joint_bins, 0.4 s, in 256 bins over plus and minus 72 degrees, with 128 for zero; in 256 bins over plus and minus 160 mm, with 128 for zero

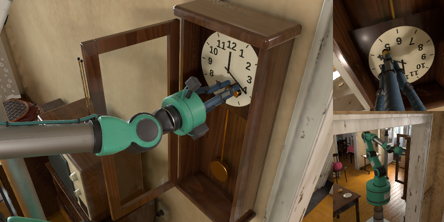R joints 14 -48 13 139 135 21 14, 501 -42 1652, 100 0 0, 0 87 -49, 21. Torso joints 251. Camera -81 -500 2089, 51 64 -58, 78 -63 -1

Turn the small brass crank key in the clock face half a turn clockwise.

128 127 130 127 126 128 130 1 128
